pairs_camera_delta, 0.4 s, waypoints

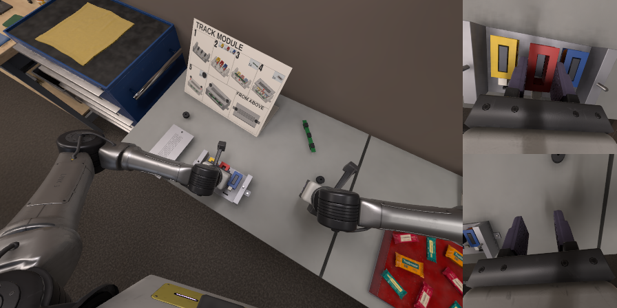R 250 117 544, 18 3 98, 87 45 -17, 41. L -39 68 669, 21 -1 98, 86 47 -18, 36. Base. Head 14 69. Camera 713, 0 -36 -93

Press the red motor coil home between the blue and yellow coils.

R: position x=+0 y=+0 z=+0 | L: position x=+0 y=+4 z=+9 rotation rx=+0.1 ry=+0.0 rz=+0.0 grip=-9 | base forward=+0 left=+0 turn_left=+0.0
